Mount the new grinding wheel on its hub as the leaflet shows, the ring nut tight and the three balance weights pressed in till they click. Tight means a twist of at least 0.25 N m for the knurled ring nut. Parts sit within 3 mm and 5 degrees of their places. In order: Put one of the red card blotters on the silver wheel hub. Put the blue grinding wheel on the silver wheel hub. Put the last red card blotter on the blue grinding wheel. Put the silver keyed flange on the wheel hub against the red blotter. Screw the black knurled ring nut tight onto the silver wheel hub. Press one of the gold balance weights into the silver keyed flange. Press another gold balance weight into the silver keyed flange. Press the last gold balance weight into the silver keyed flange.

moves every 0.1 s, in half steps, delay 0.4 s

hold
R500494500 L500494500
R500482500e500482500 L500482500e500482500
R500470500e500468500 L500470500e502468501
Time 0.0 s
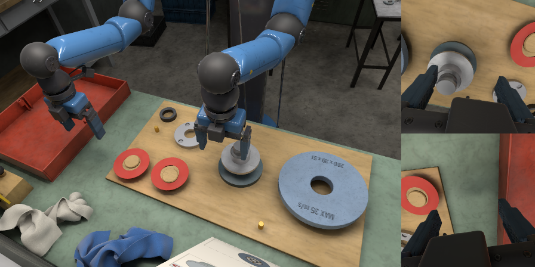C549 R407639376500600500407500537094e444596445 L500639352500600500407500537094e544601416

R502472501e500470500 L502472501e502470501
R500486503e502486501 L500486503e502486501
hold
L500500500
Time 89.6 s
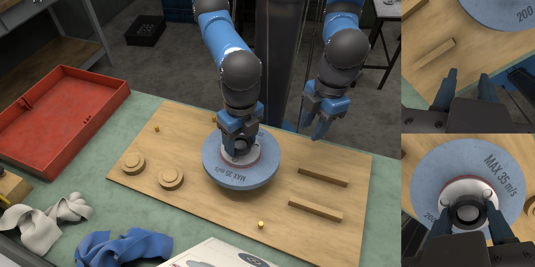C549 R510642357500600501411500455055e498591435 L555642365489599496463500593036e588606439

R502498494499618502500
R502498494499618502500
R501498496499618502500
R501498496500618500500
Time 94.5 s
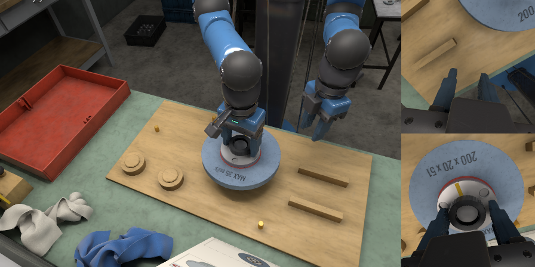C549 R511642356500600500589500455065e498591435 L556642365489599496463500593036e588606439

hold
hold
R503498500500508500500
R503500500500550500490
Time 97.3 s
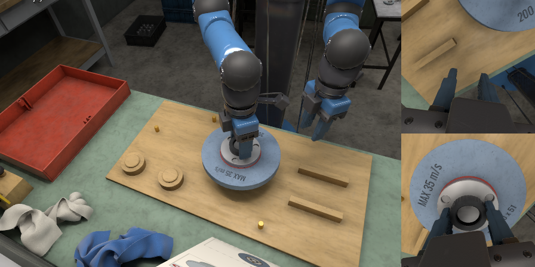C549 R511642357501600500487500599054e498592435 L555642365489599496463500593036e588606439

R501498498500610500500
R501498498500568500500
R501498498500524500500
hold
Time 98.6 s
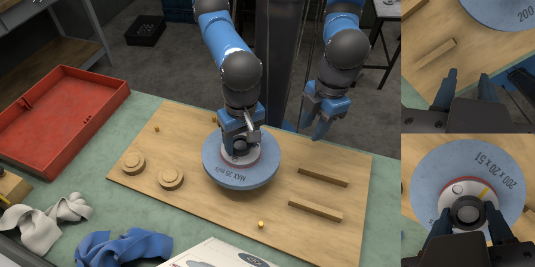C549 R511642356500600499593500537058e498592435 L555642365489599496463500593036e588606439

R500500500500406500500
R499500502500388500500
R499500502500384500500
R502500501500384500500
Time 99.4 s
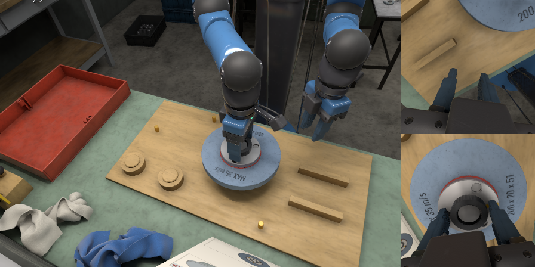C549 R511642356500600500535500594065e498592435 L556642365489599496463500593036e588606439

R500500500500384500500
R500500500500384500500
R500498500500384500500
R500498500500384500500
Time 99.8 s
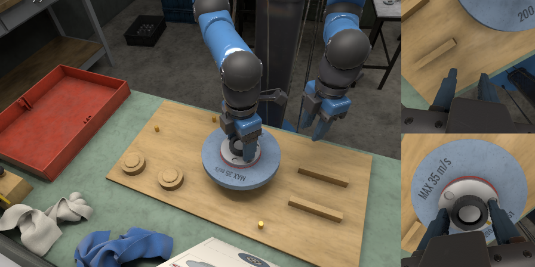C549 R511642356501600500449500586065e498591435 L556642365489599496463500593036e588606439

R500500500499384502500
R499500502499384502500
R499500502500384500500
R500500500500384500500
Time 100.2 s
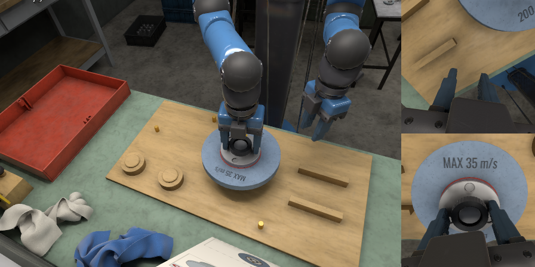C549 R511642356500600500401500514065e498591435 L556642365489599496463500593036e588606439

R501500498500384500500
R500498500500384500500
R500498500500384500500
R500500500500384500500
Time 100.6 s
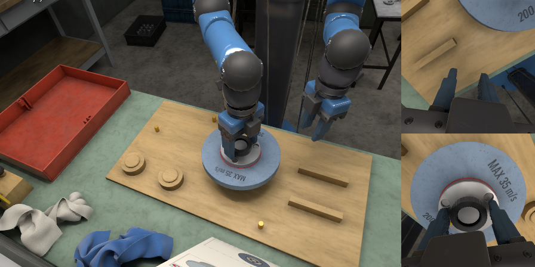C549 R511642356500600500427500431065e498592435 L556642365489599496463500593036e588606439

R500500500500384500500
R500500500500384500500
R500500500500384500500
R502498501500384500500
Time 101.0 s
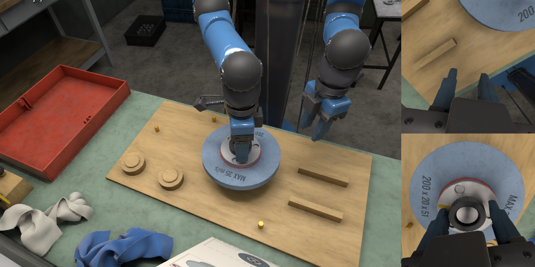C549 R511642356500600500509500400065e498591435 L556642365489599496463500593036e588606439

R502498501498392499482
R500500500498432499500
hold
hold
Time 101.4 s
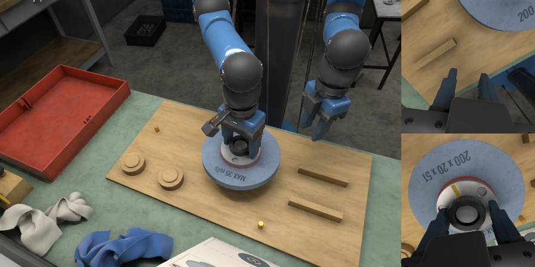C549 R511642356500600500583500445065e498591434 L556642365489599496463500593036e588606439

R502498501500500500500
hold
R502498501500508500500
R502498501500550500490
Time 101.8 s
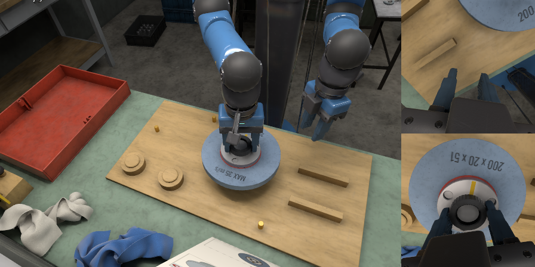C549 R511642356500600500600500494054e498591435 L555642365489599496463500593036e588606439

R502500501500594500500
R504500501500614500500
R504500501500618500500
R504498501500618500500
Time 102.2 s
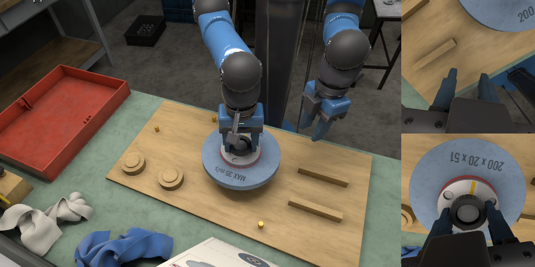C549 R511642356500600500600500492054e498591435 L555643365489599496463500593036e588606439

R506498499500618500500
R506498499500618500500
R504498498500618500500
R505498496500616500500
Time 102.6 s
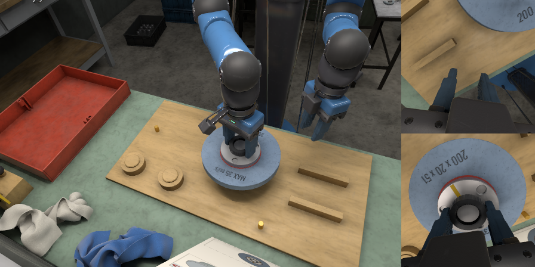C549 R510642356500600500563500423054e498591435 L555642365489599496463500593036e588606439

R505498496500618500500
R505500496500618500500
R505500496500618500500
R504500495500618500500
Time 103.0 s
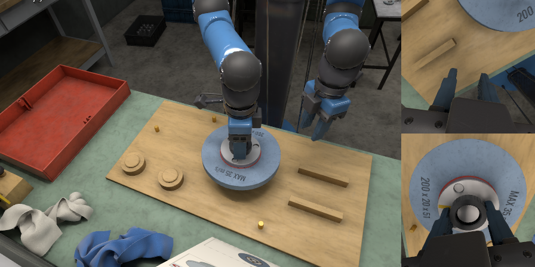C549 R510642357499600500479500402054e498592435 L555642365489599496463500593036e588606439

R504500495500618500500
R504498495498618499500
R502498494500618500500
R502498494500618500500
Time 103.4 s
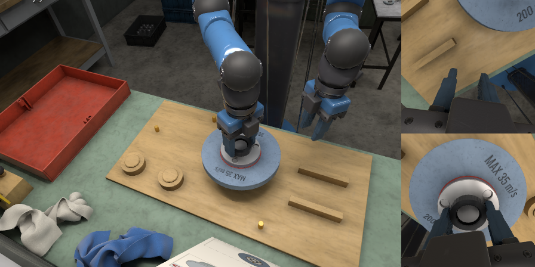C549 R510642357500600501411500455054e498592435 L555642365489599496463500593036e588606439

R502498494499618502500
R502498494499618502500
R501498496499618502500
R501500496499618502500
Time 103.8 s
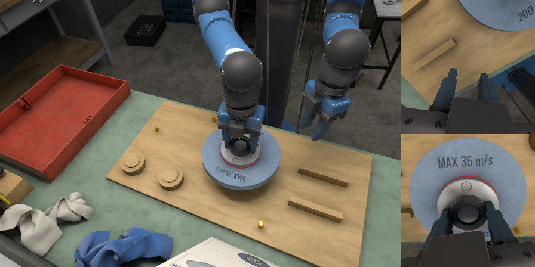C549 R511643357500600501409500542054e498592435 L555642365489599496463500593036e588606439

R501500496499618502500
R500500497499618502500
R500500497502618501500
R501500498502618501500
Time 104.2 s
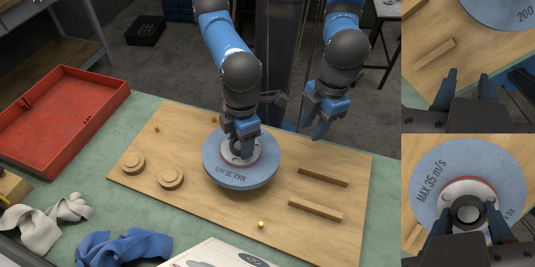C549 R511643357501600500476500597054e498592435 L555642365489599496463500593036e588606439

R501500498502610501500
R502500501502566501500
R502500501500522500500
hold
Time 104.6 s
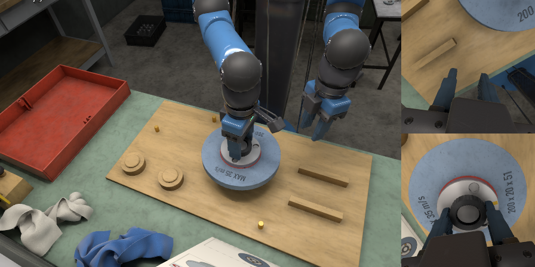C549 R511643356501600500561500579054e498592435 L555642365489599496463500593036e588606439

hold
R503500500500500500514
R503500500500500500511
hold
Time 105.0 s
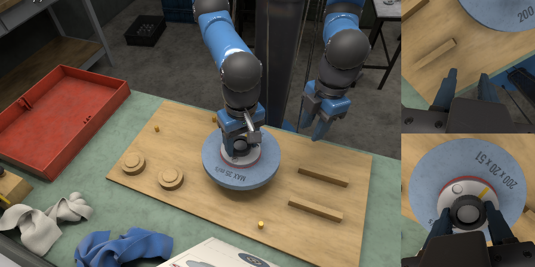C549 R511643356500600499593500538054e498592435 L555642365489599496463500593036e588606439

hold
hold
hold
R499498502500492500500
R499498502500456500500
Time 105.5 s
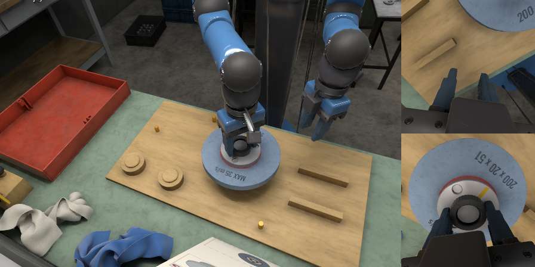C549 R511643356500600499593500537061e498592435 L555642365489599496463500593036e588606439

R499500502500416500500
R500500500500398500500
R500500500500396500500
R500500500500396500500
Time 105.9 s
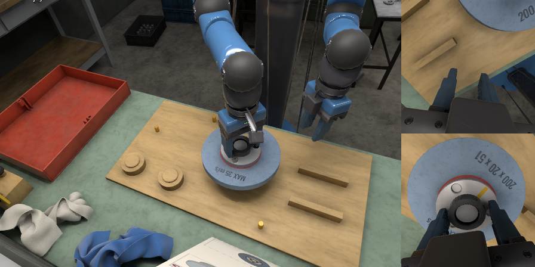C549 R511643356500600499590500544065e498592435 L556642365489599496463500593036e588606439

R500500500500394500500
R500498500500394500500
R500498500500396500500
R500498500500396500500
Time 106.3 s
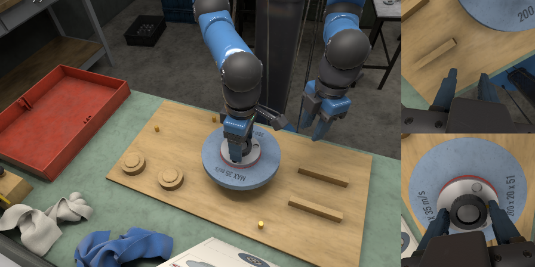C549 R511643356501600500533500594065e498592435 L556642365489599496463500593036e588606439

R500500500500396500500
R499500502500394500500
R499500502500394500500
R500500500500396500500
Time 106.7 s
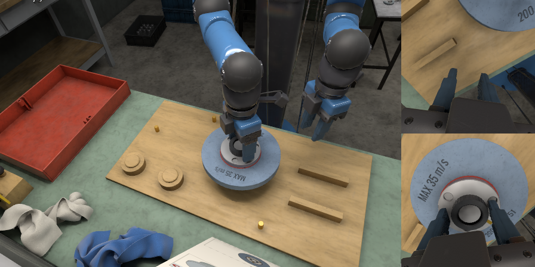C549 R511643356501600500455500589065e498591435 L555642365489599496463500593036e588606439

R500500500500396500500
R500498500500396500500
R500498500500394500500
R500498500500394500500
